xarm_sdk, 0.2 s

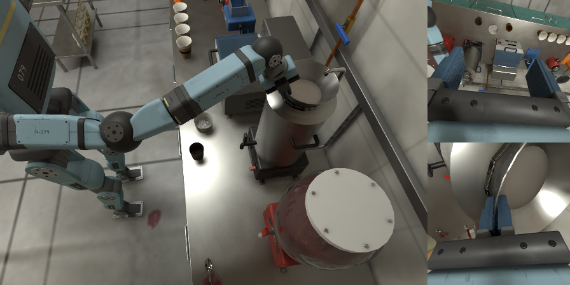R 921 -235 512, 48 3 -88, 87 6 48, 4. L 354 -11 969, 0 0 -100, 0 100 0, 94. Camera 656 -683 1078, 5 47 -88, 99 -13 -2
right.set_servo_cartesian([921.2, -234.5, 512.0, 151.1, 0.2, 93.6])
right.set_gripper_position(35)
left.set_servo_cartesian([353.7, -10.9, 969.4, -179.9, 0.0, -179.9])
left.set_gripper_position(850)

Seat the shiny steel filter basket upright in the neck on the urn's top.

right.set_servo_cartesian([921.1, -234.6, 507.7, 150.9, 0.1, 93.6])
right.set_gripper_position(0)
left.set_servo_cartesian([353.3, -11.1, 969.6, -179.9, 0.0, -180.0])
